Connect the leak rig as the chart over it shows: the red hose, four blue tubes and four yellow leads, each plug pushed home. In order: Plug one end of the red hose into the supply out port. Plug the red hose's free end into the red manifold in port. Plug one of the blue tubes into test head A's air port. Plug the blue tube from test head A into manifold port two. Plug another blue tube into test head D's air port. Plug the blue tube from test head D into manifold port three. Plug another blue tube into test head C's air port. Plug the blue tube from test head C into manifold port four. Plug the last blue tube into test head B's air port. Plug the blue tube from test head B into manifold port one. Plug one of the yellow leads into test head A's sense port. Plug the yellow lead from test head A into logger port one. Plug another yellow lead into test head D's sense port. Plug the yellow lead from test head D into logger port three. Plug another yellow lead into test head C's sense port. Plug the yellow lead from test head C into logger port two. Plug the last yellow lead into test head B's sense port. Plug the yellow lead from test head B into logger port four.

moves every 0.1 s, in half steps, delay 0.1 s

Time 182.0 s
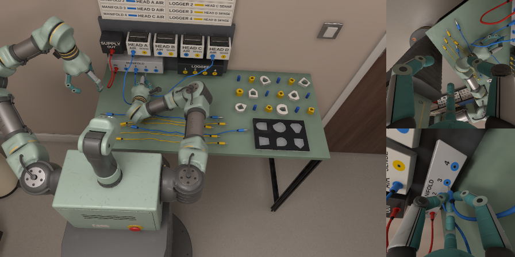C558 R454774487501525597490596475008t500489646i513507646m491505646e514723426 L415716432517598499502501600074t500545646i539478646m461478647e346687408

hold
L502498498
hold
R504498498
hold
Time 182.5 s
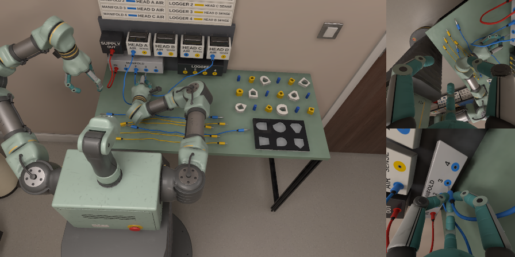C558 R454773487501525597490596475008t500489646i513507646m491505646e514723426 L415716432518598499502501600074t500545646i539478646m461478647e346686408

hold
hold
R505502512506496499500
R508508523510492499500
R509508527510492499500
R506504521
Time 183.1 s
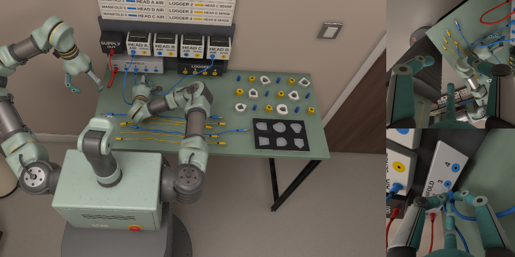C558 R454774489500523597491597477008t500489646i513507646m491505646e515723426 L415716432517598499502500600074t500545646i539478646m461478647e346686408

R504498516
R503496512
hold
hold
hold
